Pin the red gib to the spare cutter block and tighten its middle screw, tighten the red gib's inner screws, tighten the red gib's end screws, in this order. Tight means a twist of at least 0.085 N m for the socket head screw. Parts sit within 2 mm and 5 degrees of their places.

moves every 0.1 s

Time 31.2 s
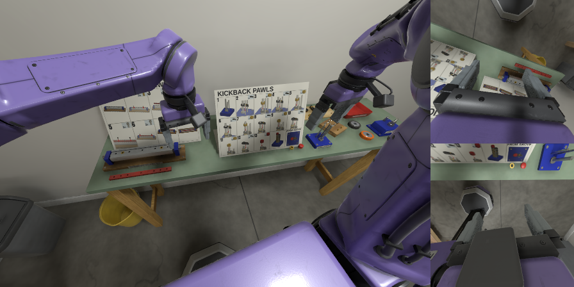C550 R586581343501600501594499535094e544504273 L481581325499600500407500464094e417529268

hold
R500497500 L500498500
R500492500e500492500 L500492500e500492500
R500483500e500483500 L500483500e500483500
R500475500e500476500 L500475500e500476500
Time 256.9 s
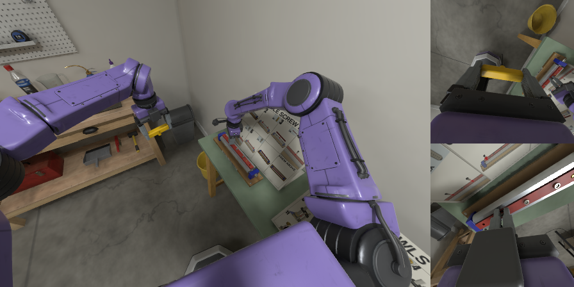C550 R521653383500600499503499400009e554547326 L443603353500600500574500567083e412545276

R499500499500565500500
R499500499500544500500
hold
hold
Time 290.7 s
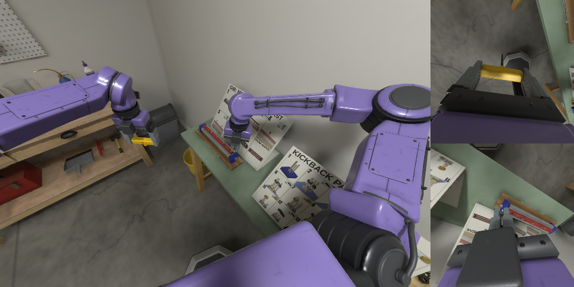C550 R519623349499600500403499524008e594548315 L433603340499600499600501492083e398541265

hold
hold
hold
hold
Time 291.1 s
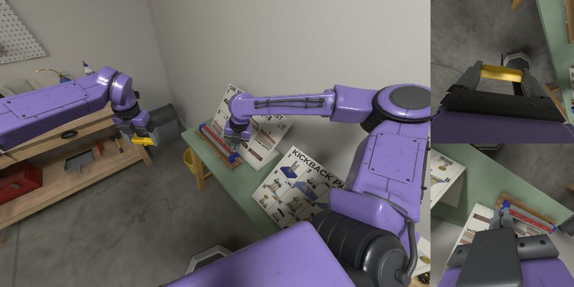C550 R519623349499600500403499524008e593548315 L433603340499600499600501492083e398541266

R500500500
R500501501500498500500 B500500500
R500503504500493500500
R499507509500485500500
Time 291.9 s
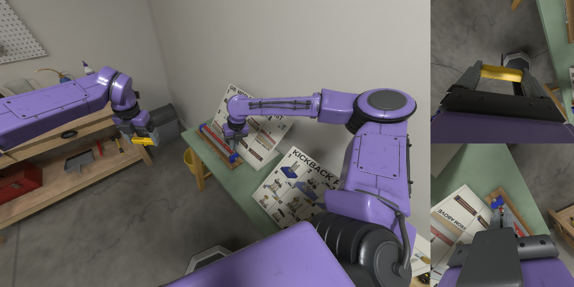C550 R519631357500600499404499472008e590553319 L433603340499600499600501492083e398541265

R499525528501452501500e491524512
R500524527501454501500e490522511
R500522526501458500500e491521509
R500521522501465500500e490517508
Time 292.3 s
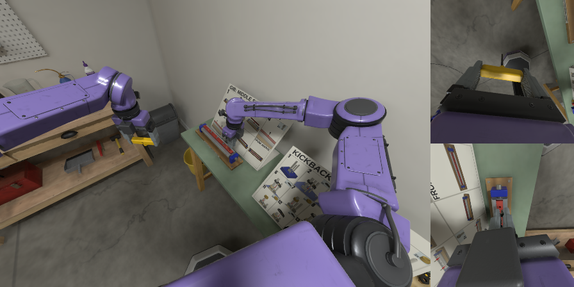C550 R519640367500600499435499424008e586561323 L433603340499600499600501492083e398541265

R499520514501477500500
R500517507501489501500
R500511501
hold
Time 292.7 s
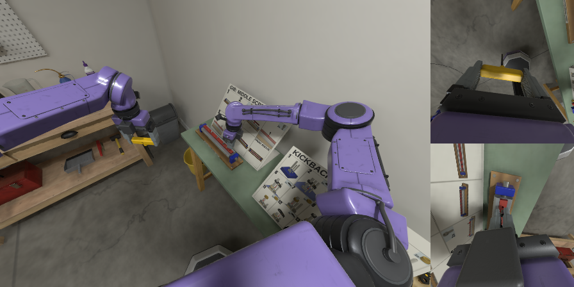C550 R519646370499600499447499415008e584565325 L433603340499600499600501492083e398541265

R500500499500500500500
hold
hold
hold
hold
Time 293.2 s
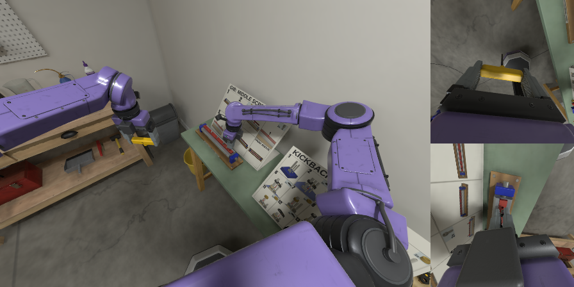C550 R519646370499600499447499415008e584565325 L433603340499600499600501492083e398541265

hold
R500502500
R500505500
R500506499
R500506499
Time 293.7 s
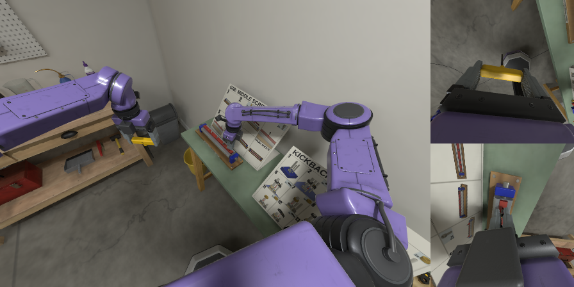C550 R519647370499600499447499415008e584566325 L433603340499600499600501492083e398541265

R499505499
R499504500
R499503500
R500503500
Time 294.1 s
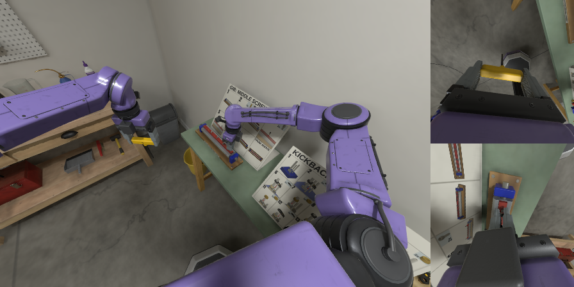C550 R518649370499600499447499415008e583566325 L433603340499600499600501492083e398541265

R500503500
R500504500
R500503500
hold
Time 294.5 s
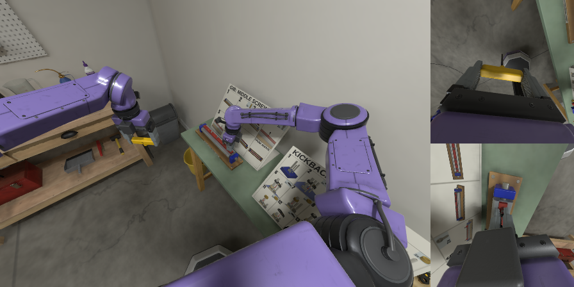C550 R519650370499600499447499415008e583567325 L433603340499600499600501492083e398541265

hold
R500501500
R500503500
R500505500
R499505500
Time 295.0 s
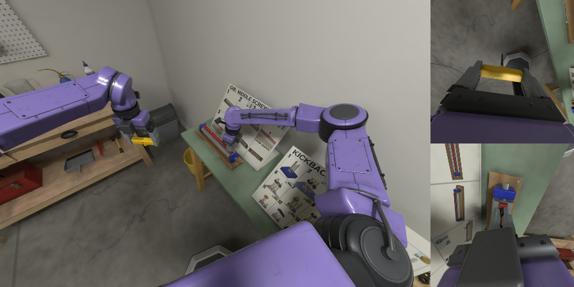C550 R519651370499600499447499415008e583567326 L433603340499600499600501492083e398541266

hold
R499503500500504500500
R500503500500525500500
R500503500499548500500e498495500
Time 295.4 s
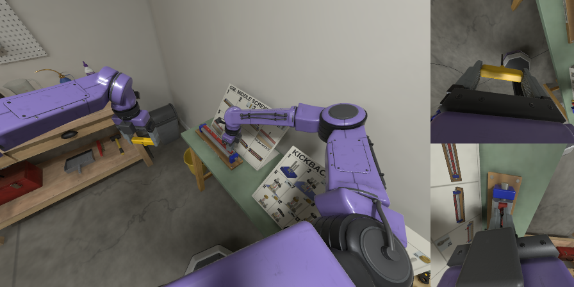C550 R518651370499600500439499421008e582567326 L433603340499600499600501492083e398541266

R500503500499564500500
R500503500500568500500
R500503500500570500500e493489501
R500503501500570500500
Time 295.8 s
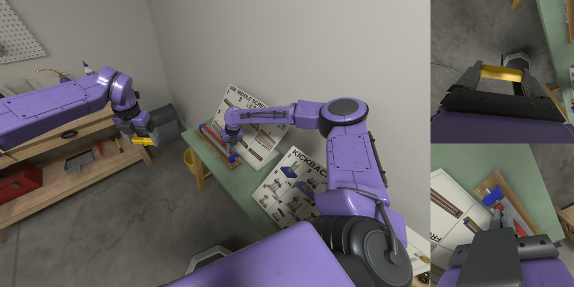C550 R518651370499600500400499493008e580562326 L433603340499600499600501492083e398541266

R500503500499570500500e492490501
R501503500499569500500
R501504500499569500500
R501504500499570500500e488487501
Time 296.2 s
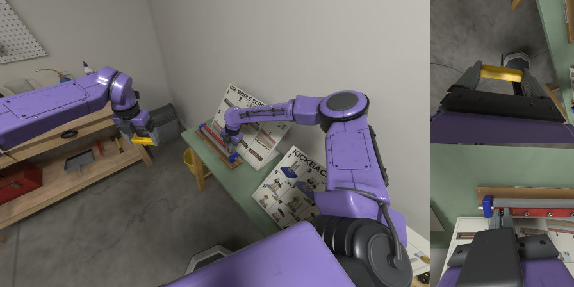C550 R517652371499600501432499573008e578558326 L433603340499600499600501492083e398541266

R500501501500570500500e488486500
R500501500500570499500
R500501500499569499500e485484499
R500501499499569500500
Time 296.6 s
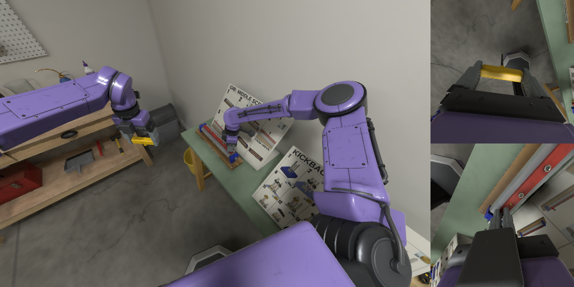C550 R517652372500600501516499599008e572552326 L433603340499600499600501492083e398541266

R500501499500569500500
R500501498500569500500e482484498
R500501498499568500500
R499501498499568500500
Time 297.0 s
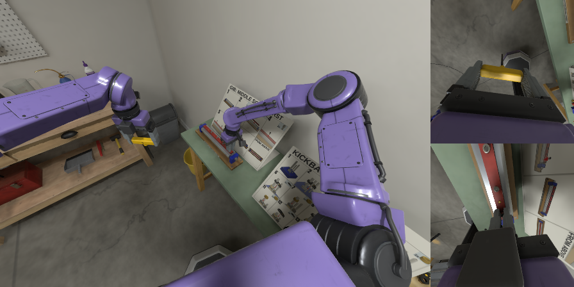C550 R518652372500600501581499559008e566546325 L433603340499600499600501492083e398541265

R499501497499569500500
R499501498500569500500e476486495
R499501498500569500500
R498501498500569501500
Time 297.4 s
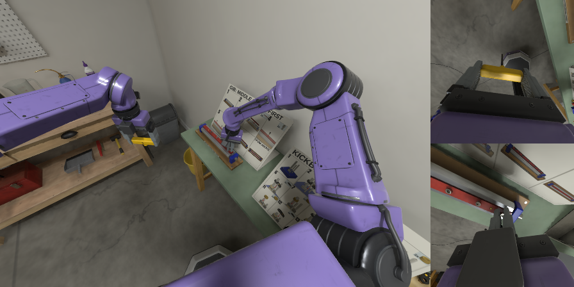C550 R519652372501600500593499464008e556540323 L433603340499600499600501492083e398541265

R498501498500569501500
R498501498499569501500e473492493
R498501498499568500500
R498501499499568500500e474496493
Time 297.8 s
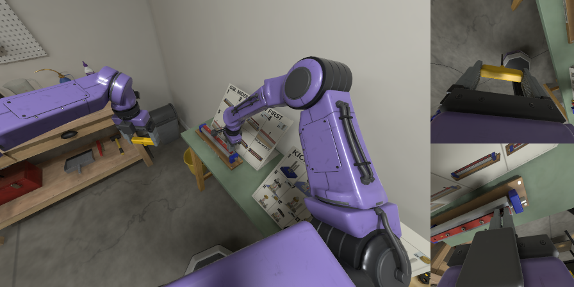C550 R519652371500600499540499408008e546537320 L433603340499600499600501492083e398541265

R497501499500569500500
R497501499500565500500
R497501500500544500500
R497501500500520500500
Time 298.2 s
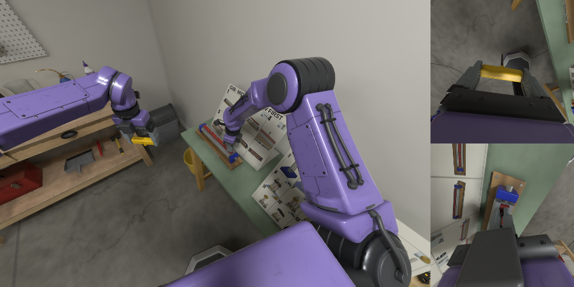C550 R519652370500600499453499412008e537536318 L433603340499600499600501492083e398541266

hold
hold
R498501500500500501514
R497501500500500501510
